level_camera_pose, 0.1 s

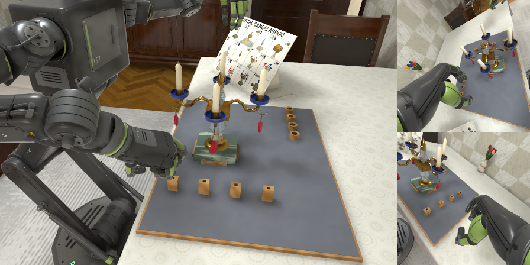R -77 398 477, 0 96 27, 95 -9 29, 26, tips 16 18 106, 16 75 107, 6 43 74, -10 40 66, -22 39 60. L 106 257 1060, 0 100 -1, -40 1 92, 44, tips 15 -17 125, 24 -76 125, 7 -76 125, -10 -40 66, -21 -39 60. Base. Camera 616, 1 54 84, 100 -1 0
R481600369500596527595491529026t500500500i500500500m500500500r500500500l500500500 L526564515500600499460501592044t500500500i500500500m500500500r500500500l500500500 B500500500

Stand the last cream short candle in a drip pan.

R481598369500596527595491529026 L528562522500600499456500590044i500499500l500500499
